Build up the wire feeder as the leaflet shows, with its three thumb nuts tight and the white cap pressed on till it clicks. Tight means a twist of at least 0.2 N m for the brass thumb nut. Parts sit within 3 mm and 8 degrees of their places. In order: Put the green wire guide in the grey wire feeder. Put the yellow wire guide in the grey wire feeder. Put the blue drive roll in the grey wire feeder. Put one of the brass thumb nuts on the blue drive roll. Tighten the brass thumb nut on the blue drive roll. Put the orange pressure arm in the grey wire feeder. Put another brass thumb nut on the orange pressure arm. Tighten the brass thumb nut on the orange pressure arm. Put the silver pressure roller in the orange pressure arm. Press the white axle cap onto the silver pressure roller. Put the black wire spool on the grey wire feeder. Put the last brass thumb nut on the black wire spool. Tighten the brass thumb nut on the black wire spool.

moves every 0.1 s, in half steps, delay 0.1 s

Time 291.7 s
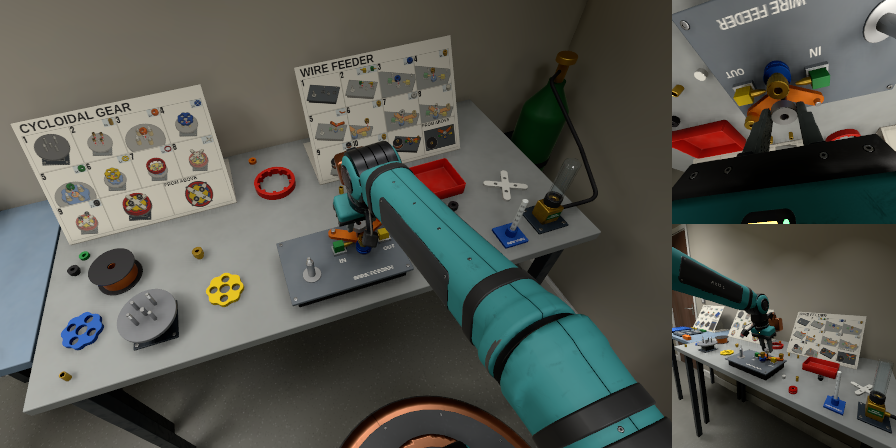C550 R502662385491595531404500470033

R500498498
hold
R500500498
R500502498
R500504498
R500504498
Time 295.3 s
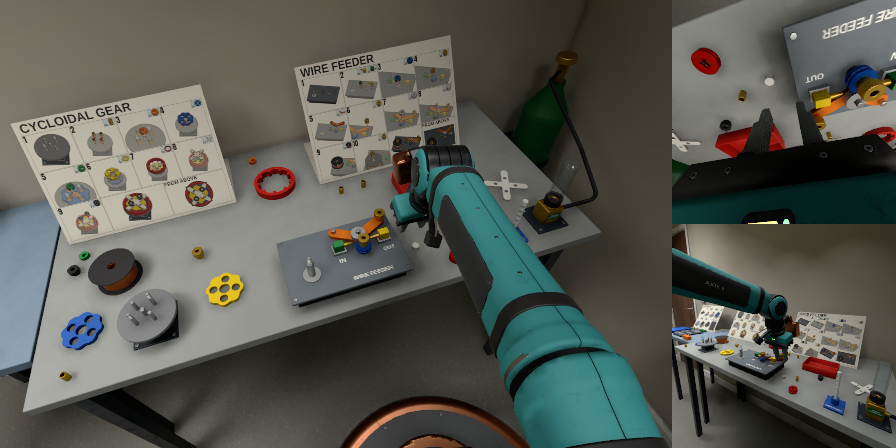C550 R532664385490595530404499473033

R514540497
hold
hold
R500498498
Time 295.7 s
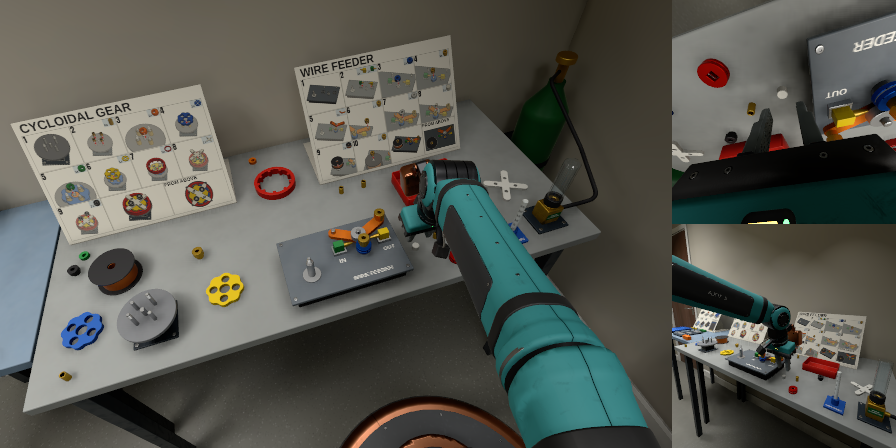C550 R535671384491595530404500473033

hold
R500502498
R500514498502496500500
R500530500502492498500
R500542500500492498500
R500546500500494500500
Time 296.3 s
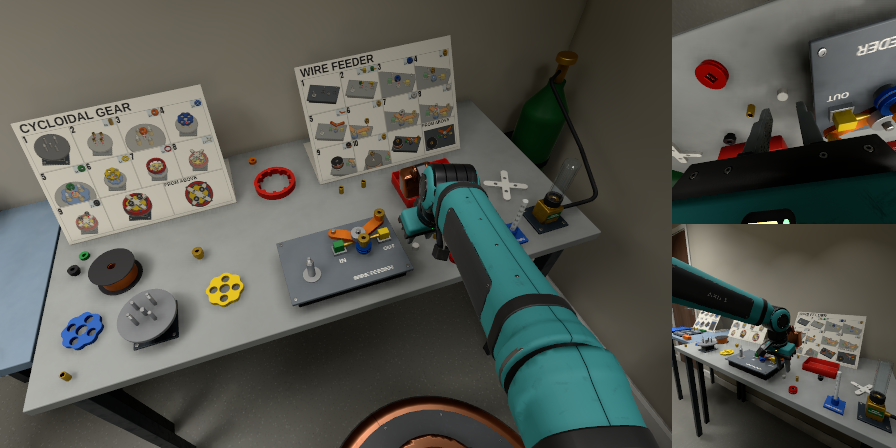C550 R535674384491595530404500471033

R500538500
R500528498
R500516498
hold
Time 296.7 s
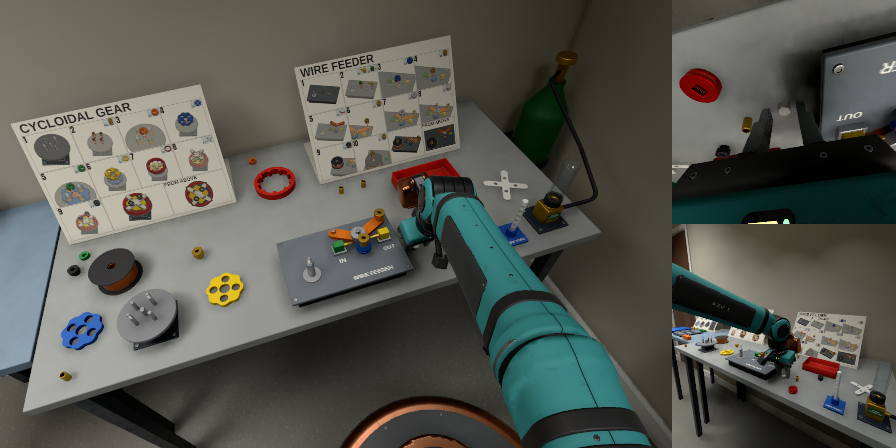C550 R535681385490595530405500469033

hold
hold
R500498498500500500467
hold
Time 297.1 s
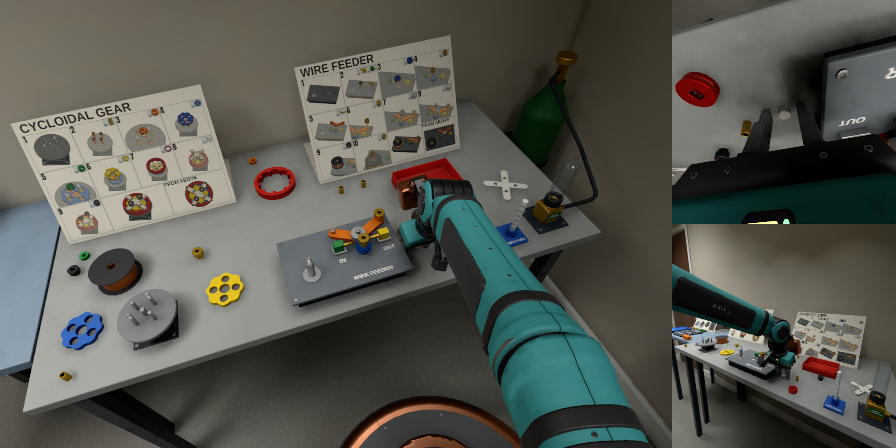C550 R535682385490595530405500469033

hold
hold
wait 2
R500474498
R496450498
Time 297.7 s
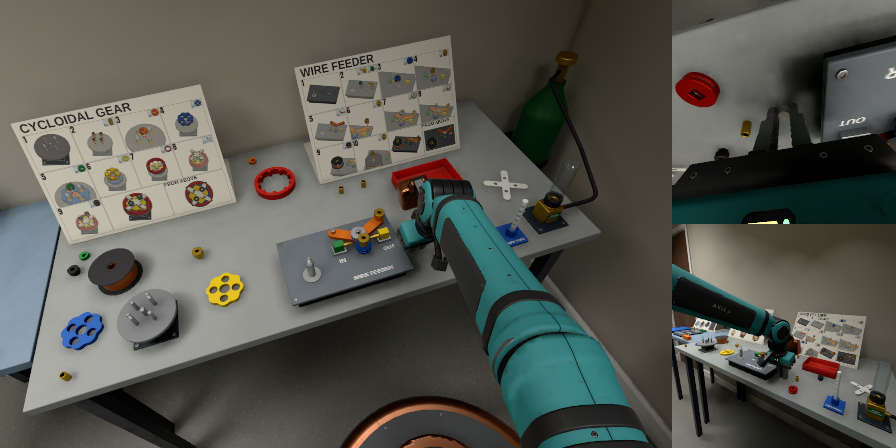C550 R535682385490595530405500469016

R484420499
R468408498
R448404502500502500500
R430412501
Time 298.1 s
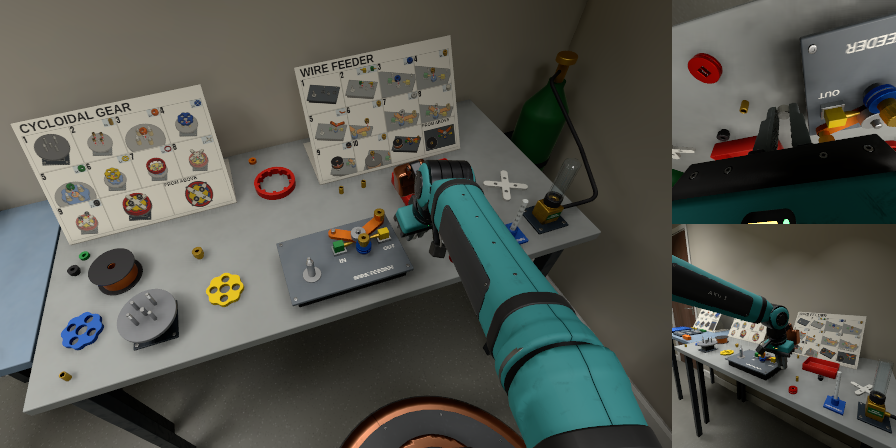C550 R531669385490595530405500469016

R410430502
R396450501
R390474501
R392496499
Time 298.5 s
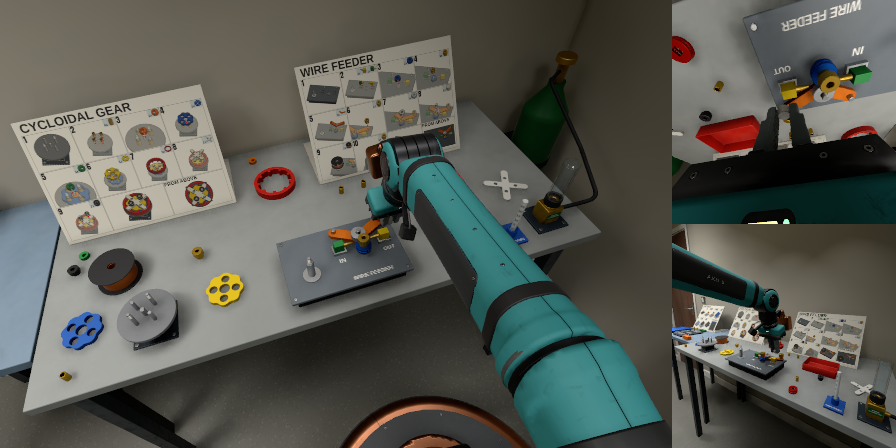C550 R516657385491595530405501470016

R418522498
R448538498
R478534497
hold
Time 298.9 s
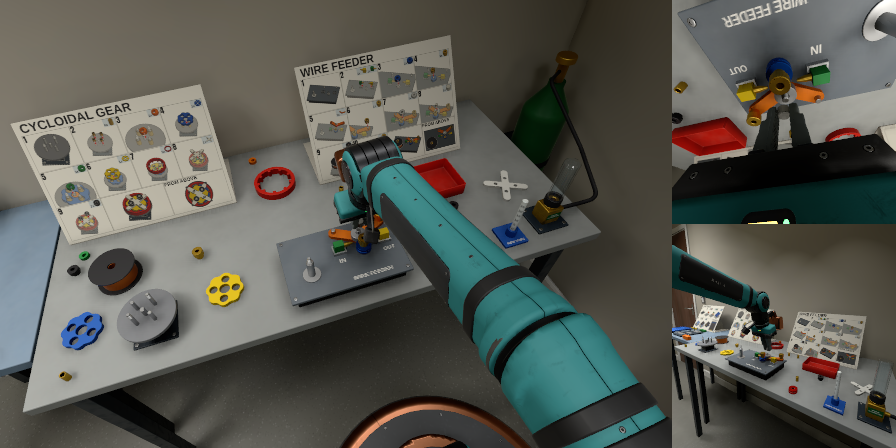C550 R502661385491595530405500470016

hold
hold
R502500498
R502502498
R502504498
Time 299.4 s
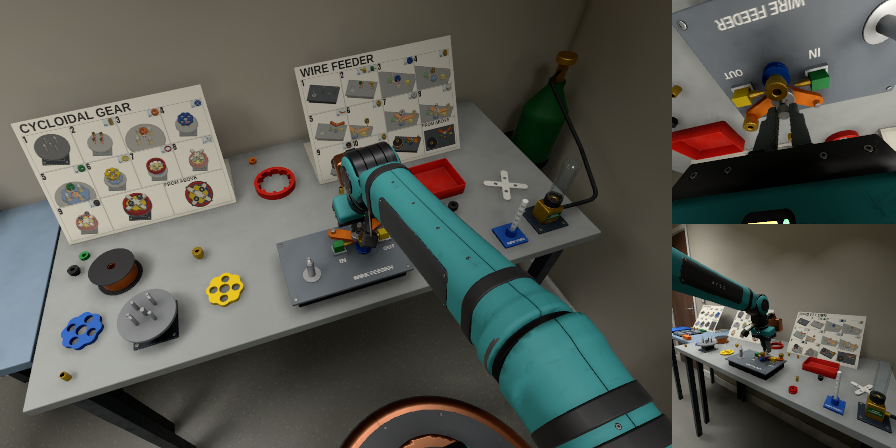C550 R502663385490595530405500470016

R500506498
R500508498
R500508498
R500510498
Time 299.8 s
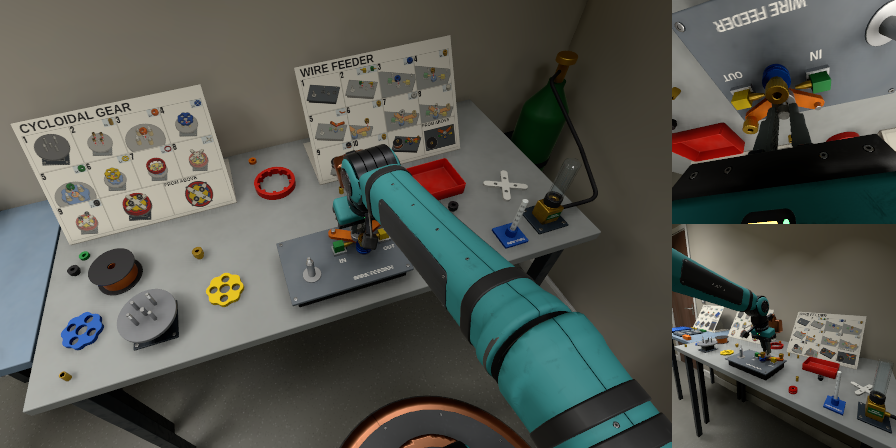C550 R502664385490595530405500470016

R500510498
R500512498
R502510498
R502508498
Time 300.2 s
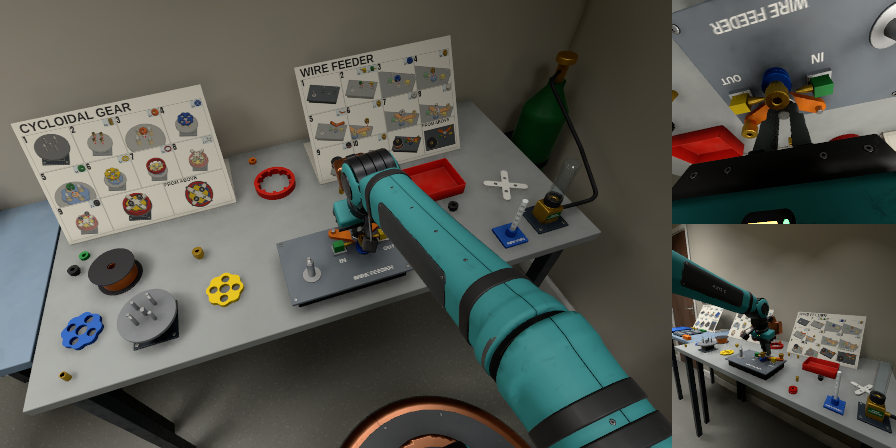C550 R502666385490595530405500470016

R502510498
R502510498
hold
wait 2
R502506498
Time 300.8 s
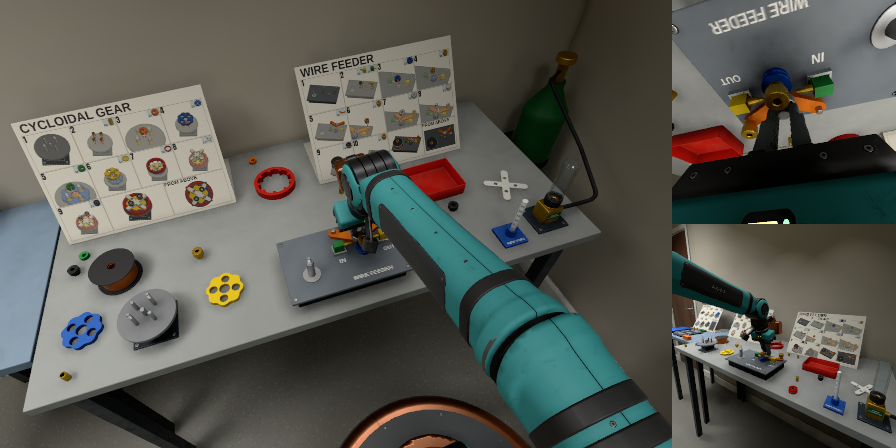C550 R502666385490595531405500470016

R502502498
R502498498
R502496498
hold
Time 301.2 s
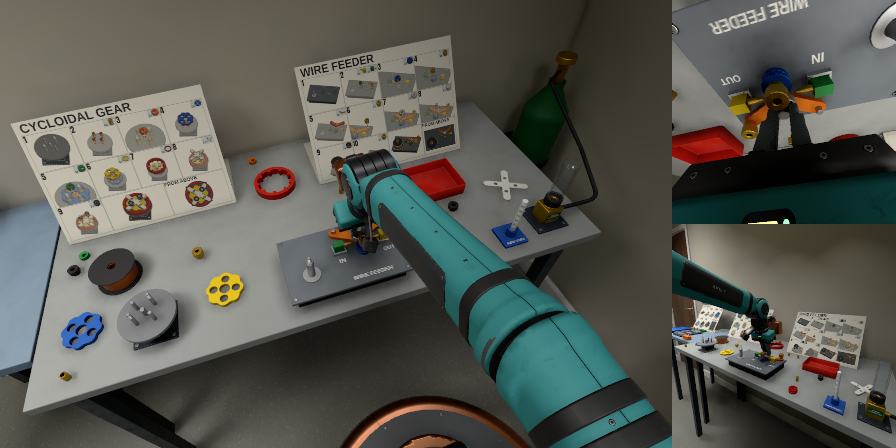C550 R502666385490595530405500470016

hold
R502494498500502500510
R502494498500502500506
hold
R500498498
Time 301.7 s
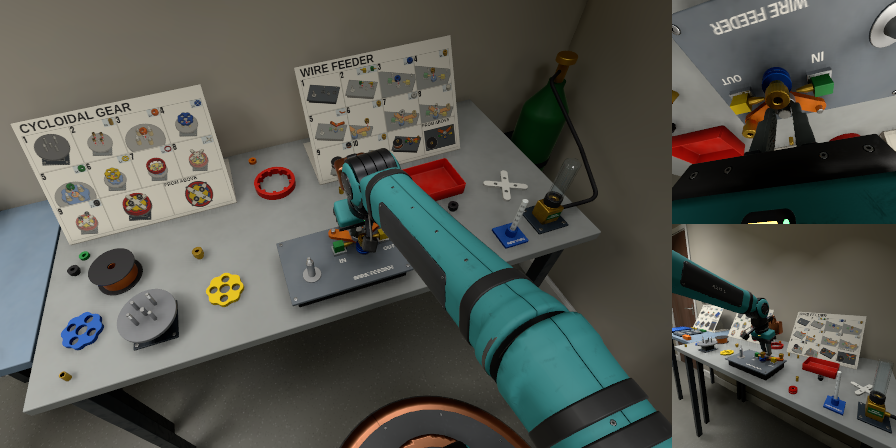C550 R502666385490595530404500471022

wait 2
R490474498500498500500
R474450495500496500500
R434444491500490502500
R398458487498486504500
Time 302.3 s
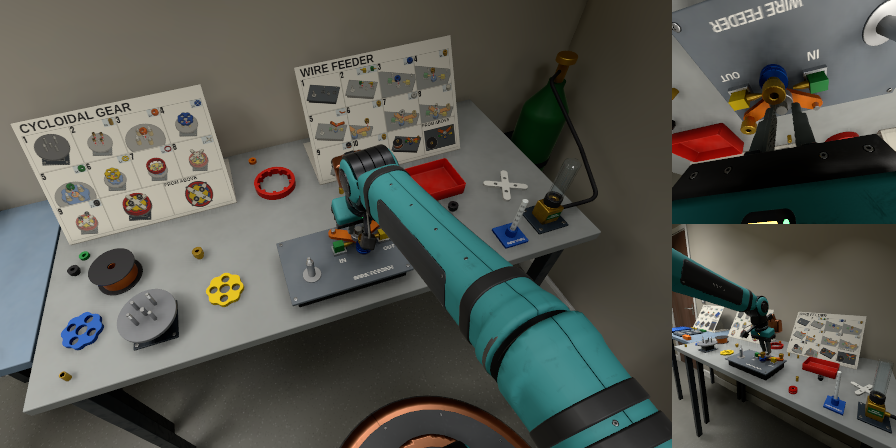C550 R500662385490595530405500470022

R371478486498480504500
R361486485498478504500
R359494483500476504500
R359496483500476504540
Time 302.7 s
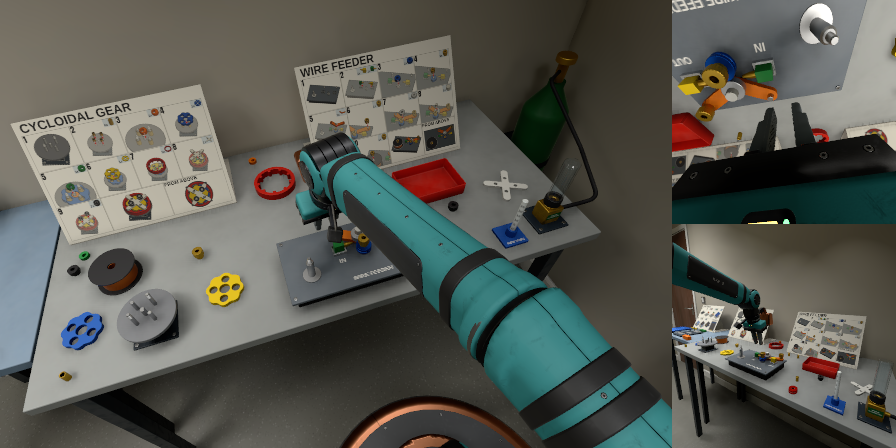C550 R481657383486595528408498460022

R359498483500476504540
R359498485500476502540
R359498485500476502540
R359498485500476502540
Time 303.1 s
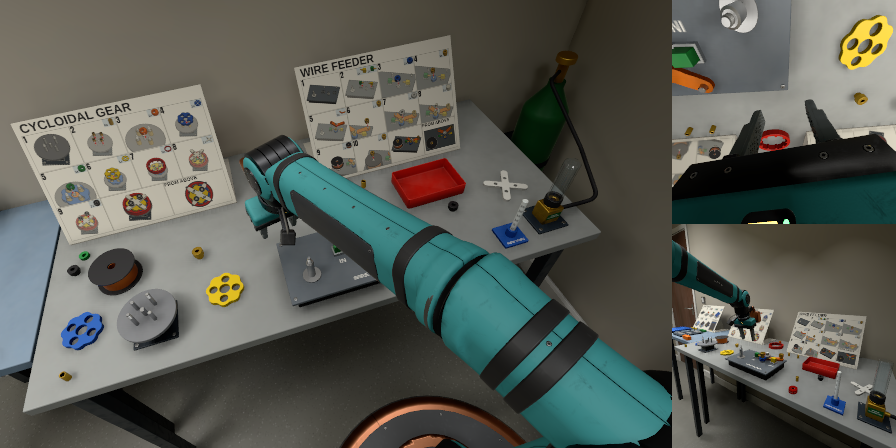C550 R456656380481595526415498448063

R359498483500476504527
R359500483502476504500
R361500485502476502500
R361498485502476502500
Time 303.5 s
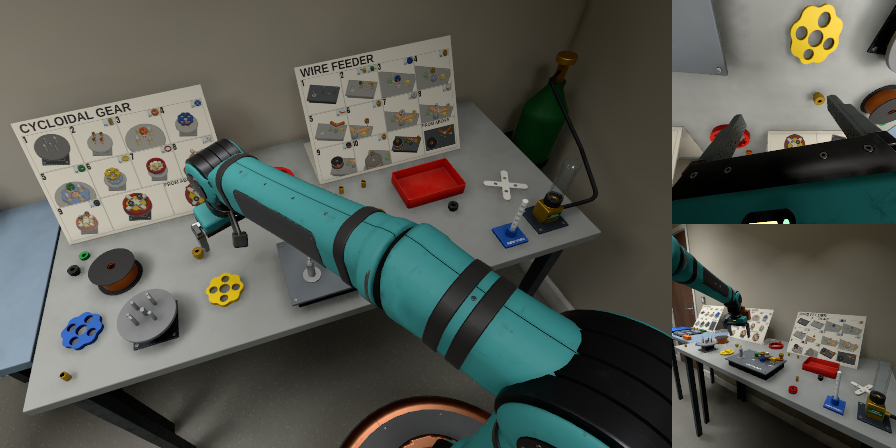C550 R431656378478595523423498436110

R361498485502476502500
R361498485502476502500
R361500485502476502500
R361500485502474502500
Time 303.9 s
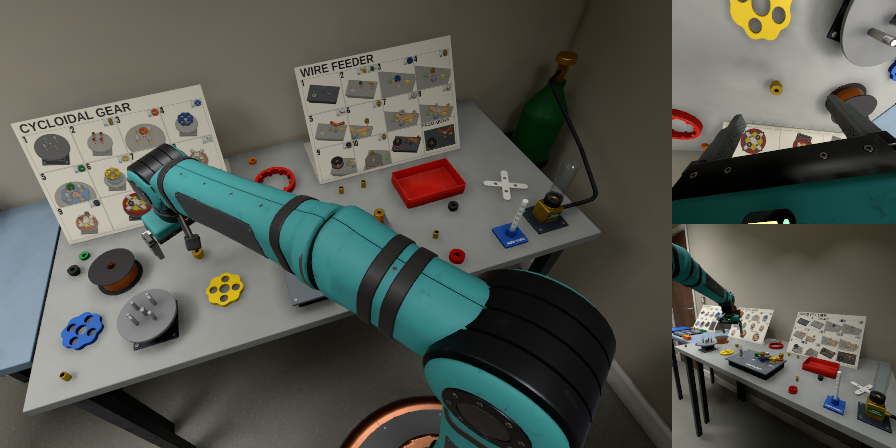C550 R407657375474594521433499426110

R361502485502476502500
R363504485502476502500
R363512485502476502500
R371522486502476502500
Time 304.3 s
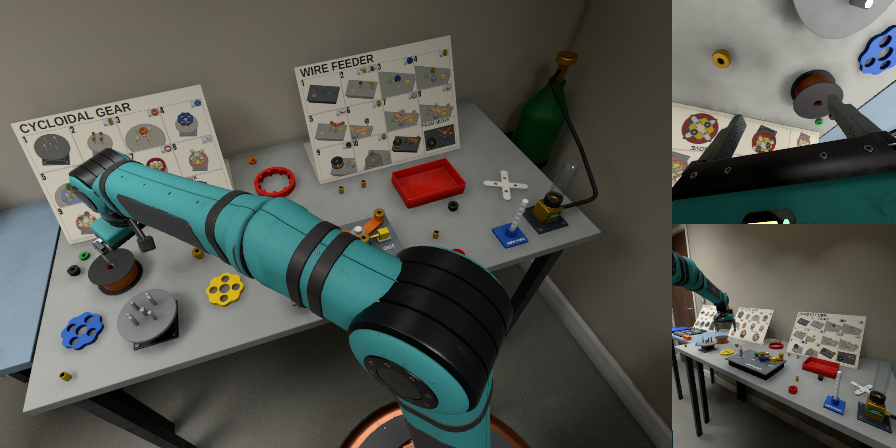C550 R382657373472594518445500417110

R400538489502482502500
R434548493500488502500
R472538497
R490518498500498502500
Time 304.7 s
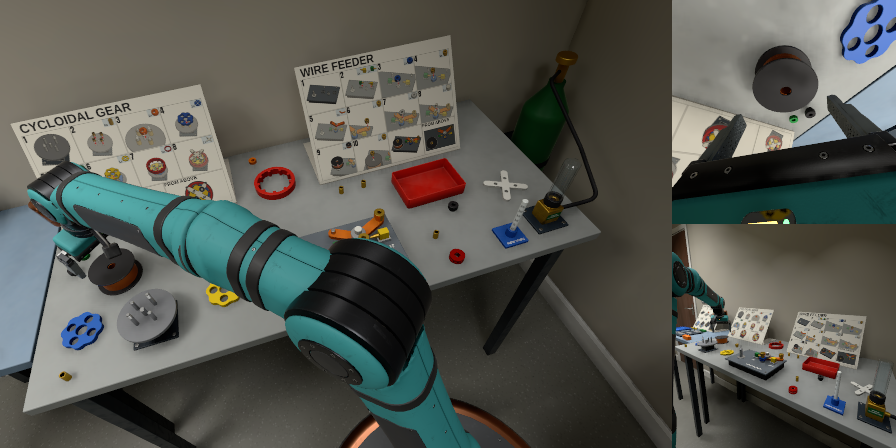C550 R363663371470594516455500411110

R500502498
hold
hold
hold
hold
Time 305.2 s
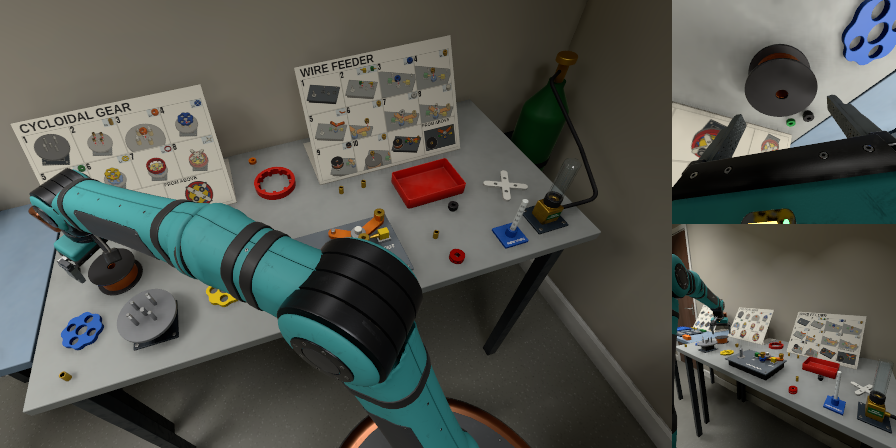C550 R361666371469594515456500410110

hold
R504496500
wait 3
R500516496500502500500
R500534496500504500500
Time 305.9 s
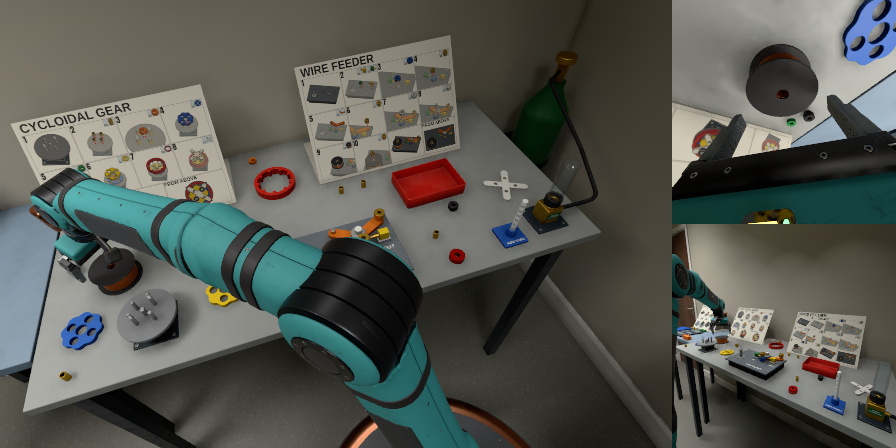C550 R362666371469594515456500410110

R500554496
R500554498
R502548498
R502534498
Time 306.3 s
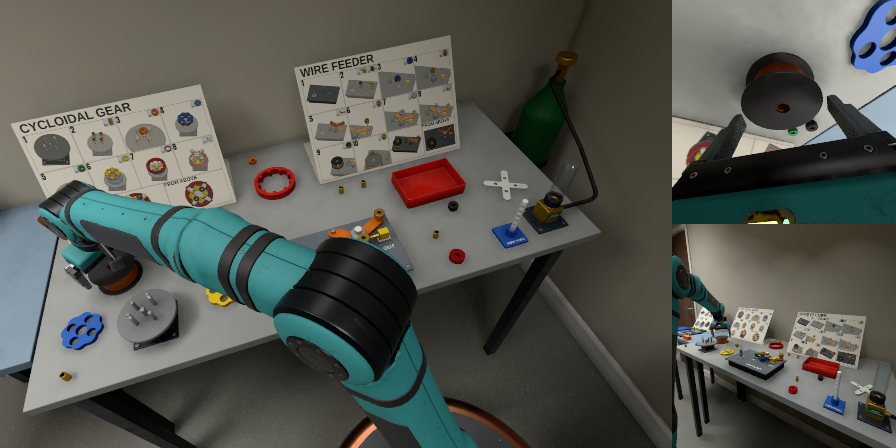C550 R361675371469594516454500411110

R504518498
R502506498
hold
hold
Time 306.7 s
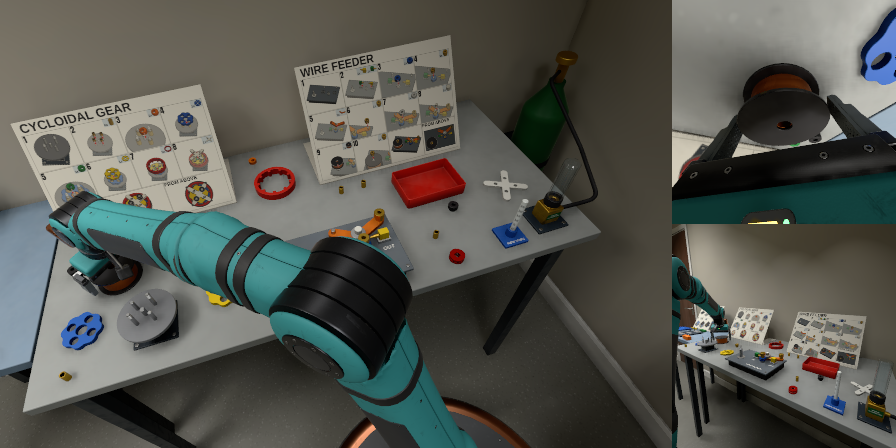C550 R361679371469594516454500411110

hold
R502496500500500500460
R502496500500500500460
R502496500500500500460
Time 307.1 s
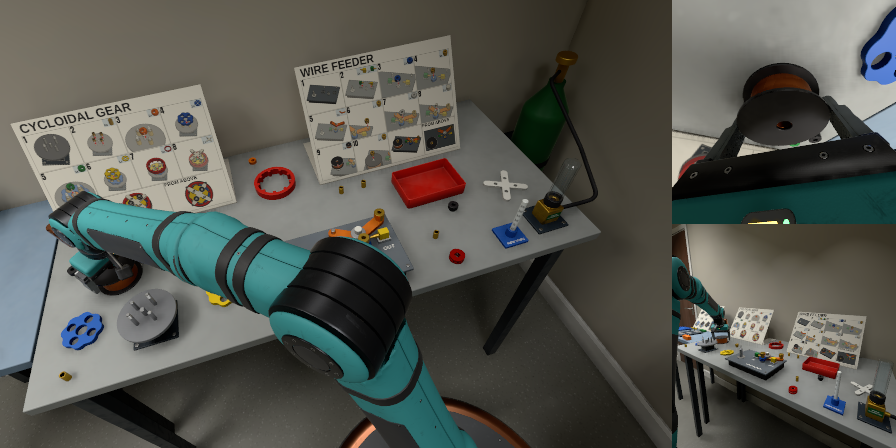C550 R361679371469594516454500411099

R502496498502500500490
R502496498502500500490
R502496498500500500490
hold
hold
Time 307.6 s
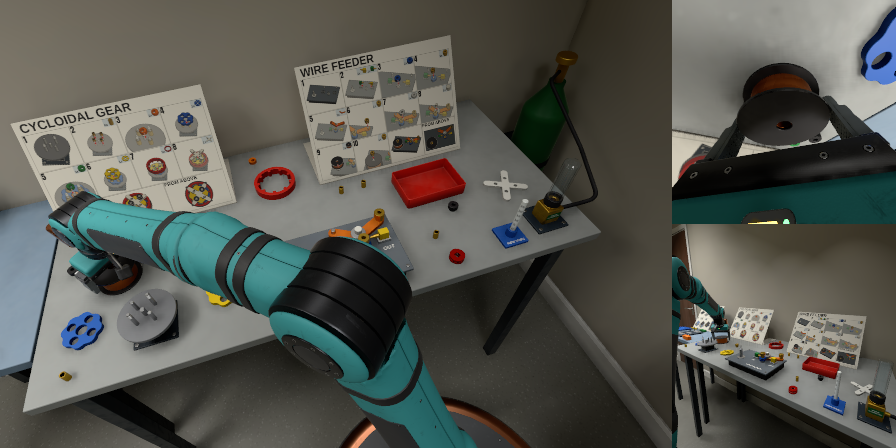C550 R361679371469594516454500411100

hold
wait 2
R508472498502502500500
R518448499
R548422496502504500500
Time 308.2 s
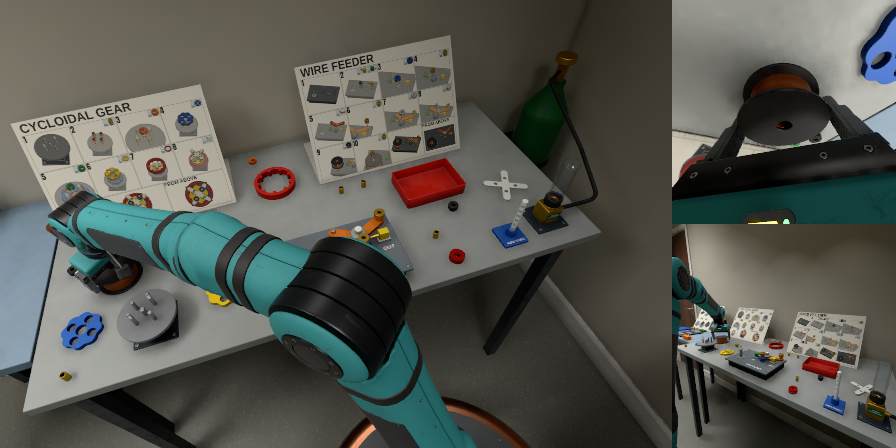C550 R362676371470594516454500411100

R578414492502506500500
R607424489502510500500
R619436490502512500500
R625454490500516500500
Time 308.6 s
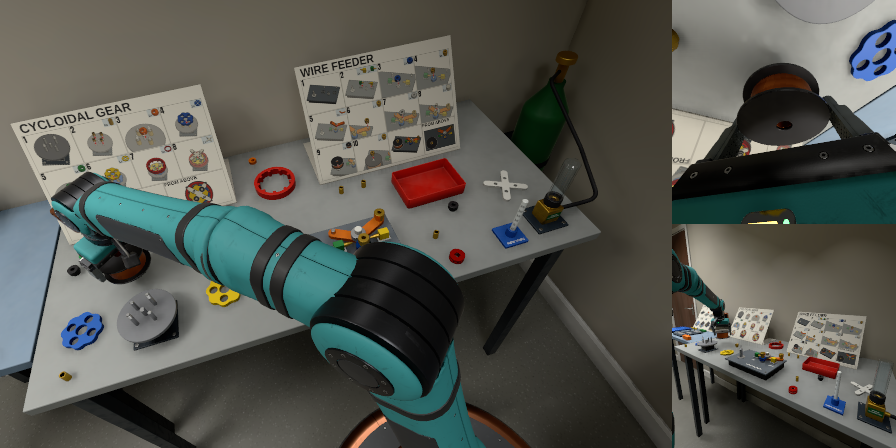C550 R375665370470594518450501413100

R627464490498516500500
R629470490496518500500
R631470490496516500500
R631470490498516500500
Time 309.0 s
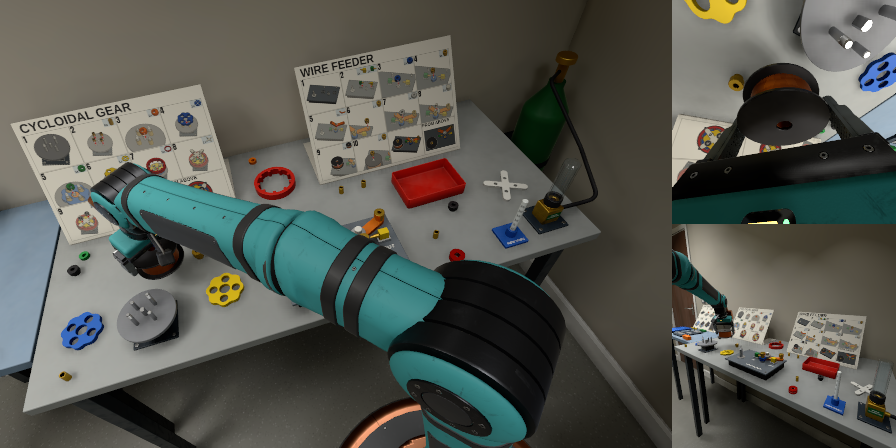C550 R400659368472594520441499419100

R631468490498516500500
R631468490498516498500
R629468490498516498500
R631470490500516498500
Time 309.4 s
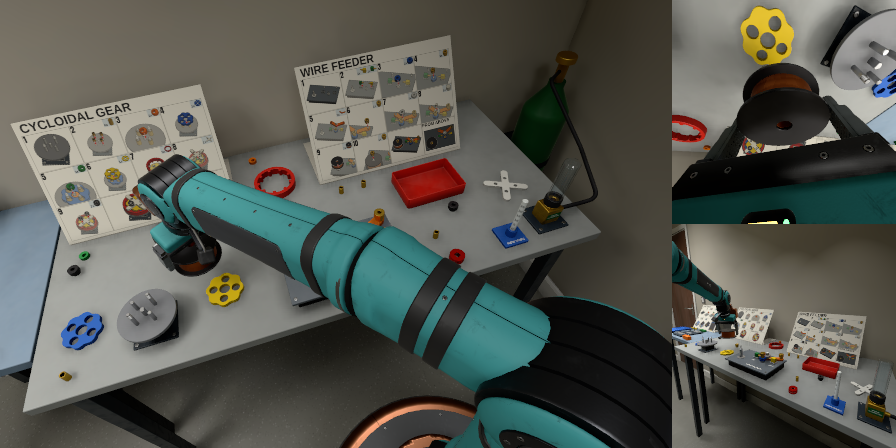C550 R422654367474594521434498425100

R631470490500516500500
R631470492500516500500
R631472492500516498500
R631474490502516498500
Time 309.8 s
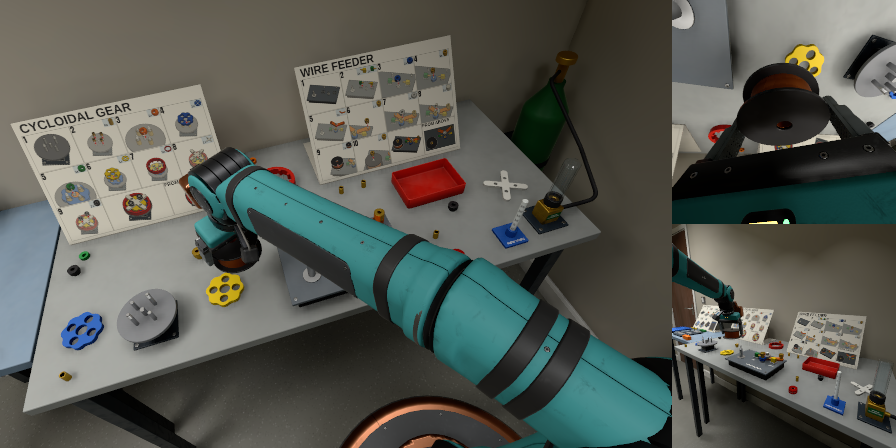C550 R442650365475594523428498431100

R631476490502516498500
R631482490502516500500
R625494492502516498500
R598516495502514498500
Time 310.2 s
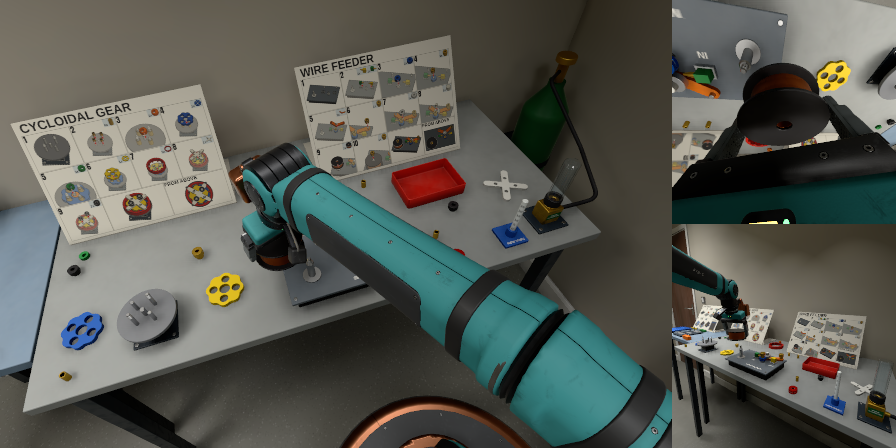C550 R467647364478594527421499439100

R566532495
R532528498
R512514499
hold
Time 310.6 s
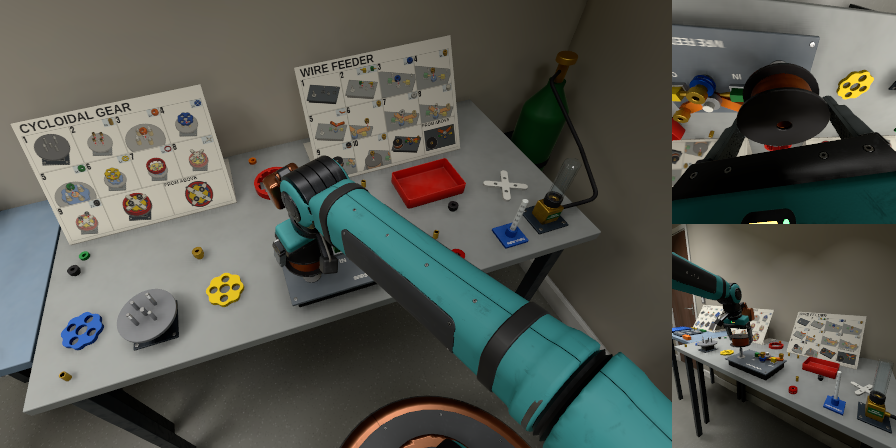C550 R475652363480594528418500442100

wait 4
R500496498
hold
hold
R500500498
R500502496500502502500
R500508496
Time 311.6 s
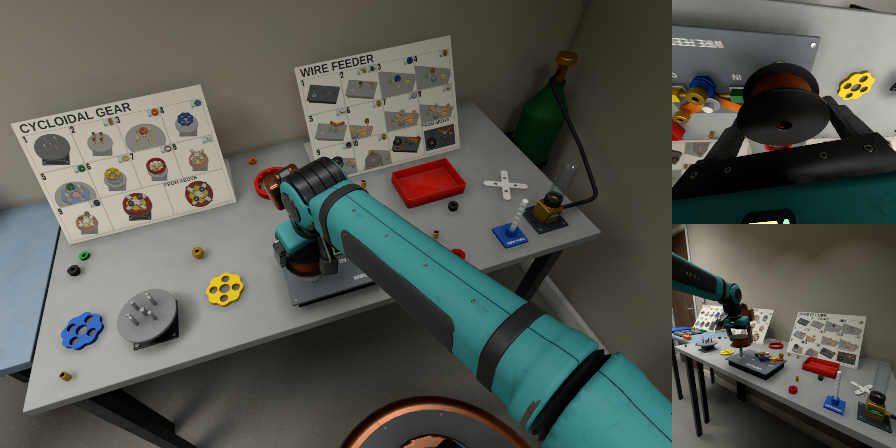C550 R475653363480594528418500442100

R500510498
R502514498
R500514498
R502512498
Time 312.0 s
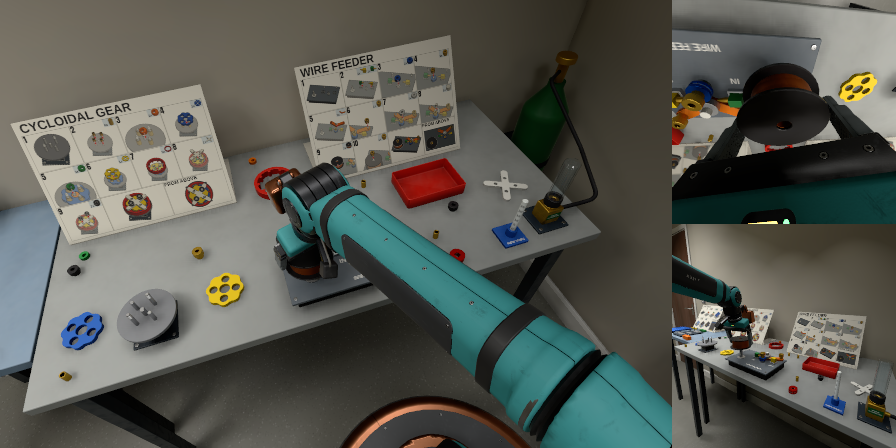C550 R475655363480594528418499443100

R500508498
R502506498
R500506498
R502514498
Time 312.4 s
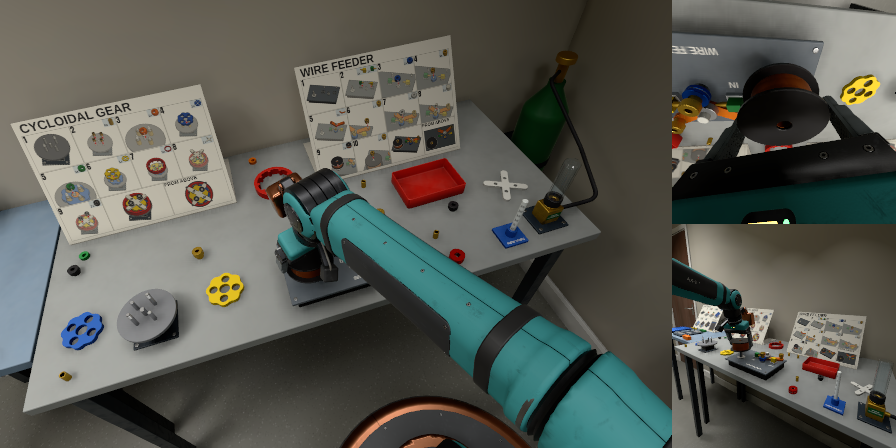C550 R475658363480594528418499443100

R500524498
R500532498
R500532498
R502530498
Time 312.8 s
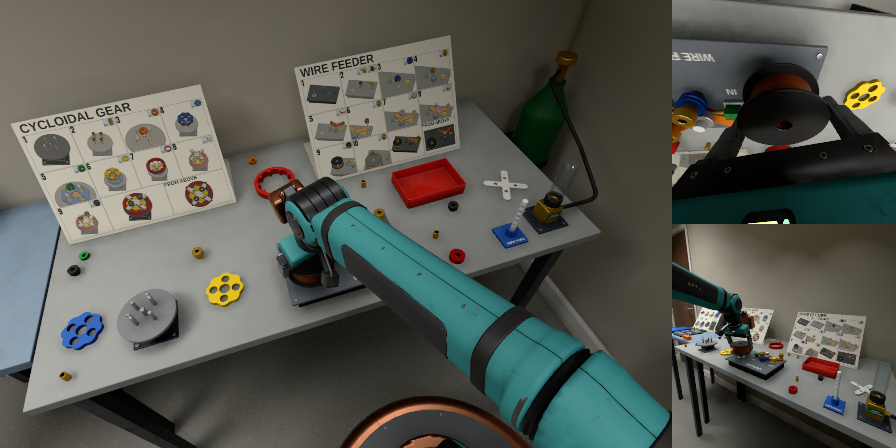C550 R475663363480594528418499443100

R502528498
R500520498
R500514498
hold
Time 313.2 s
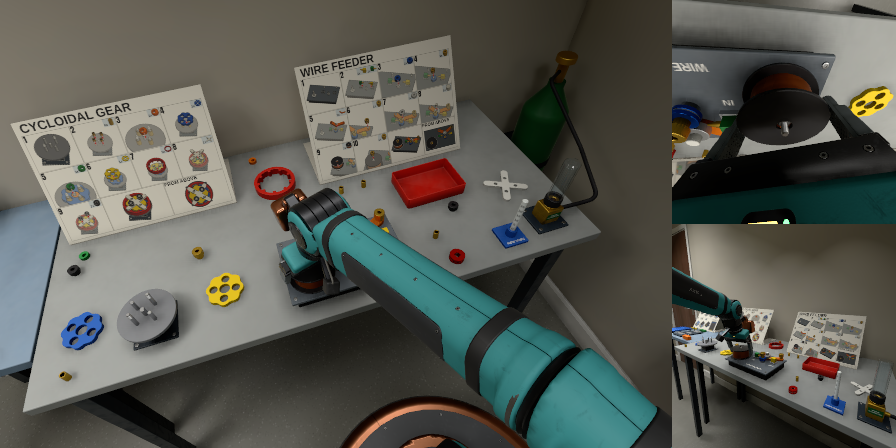C550 R475668363480594528418499443100

hold
R500502498500500498510
R500502498500500498508
R500502498
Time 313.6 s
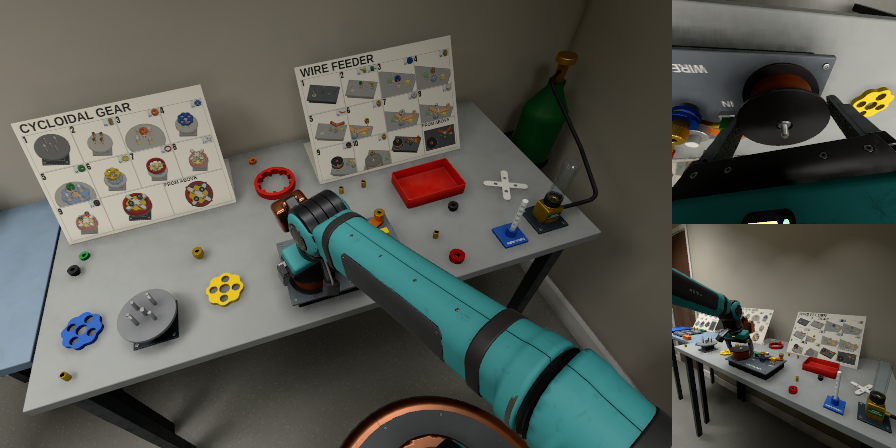C550 R475669363480594528418500443108

hold
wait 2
R502474498
R500448500
R492426502500498500500
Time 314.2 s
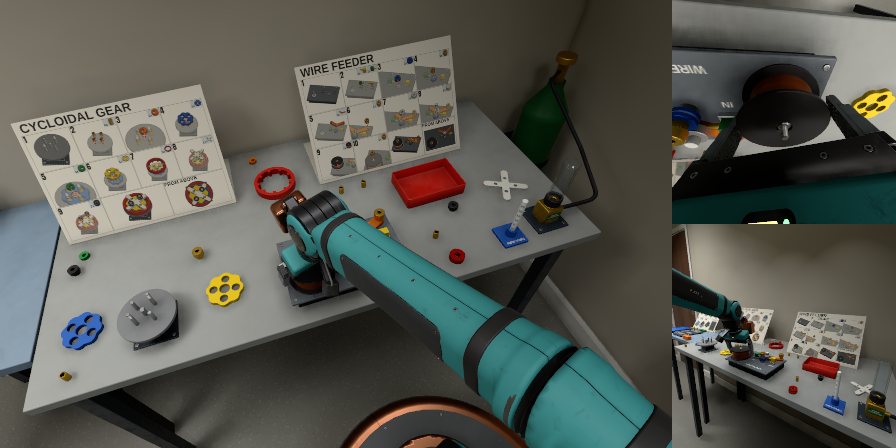C550 R475667363480594528418500443108

R476428505500494498500
R443444515498484494500
R411466526496476490500
R384488533495470488500
